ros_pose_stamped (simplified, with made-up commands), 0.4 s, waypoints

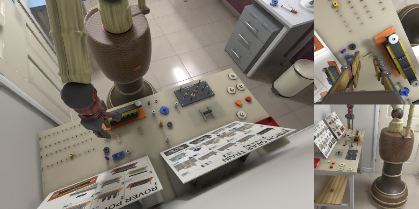R 511 -329 127, 0 0 -100, -75 66 0, 32. Base. Camera 812 -298 774, -38 29 -88, 57 82 2
pose: {position: {x: 0.5109, y: -0.3292, z: 0.1266}, orientation: {x: 0.411, y: -0.912, z: 0.000, w: 0.003}}
gripper: {position: 0.0325}
base: {forward: 0.0000, left: 0.0000, turn_left: 0.000}

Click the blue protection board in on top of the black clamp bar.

pose: {position: {x: 0.5889, y: -0.3412, z: 0.0997}, orientation: {x: 0.609, y: -0.793, z: 0.001, w: 0.003}}
base: {forward: 0.0003, left: 0.0003, turn_left: 0.000}
